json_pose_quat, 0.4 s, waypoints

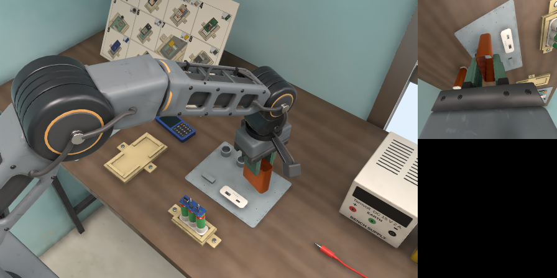R 580 -210 107, 0 0 -100, -95 31 0, 24. Camera 134 -426 732, 52 40 -75, 61 -80 -1
{"arm": {"position": [0.580, -0.210, 0.107], "rotation": [0.001, 0.588, -0.809, 0.001], "gripper": 0.024}}

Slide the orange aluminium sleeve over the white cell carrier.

{"arm": {"position": [0.533, -0.193, 0.169], "rotation": [-0.003, 0.617, -0.787, 0.001], "gripper": 0.018}}
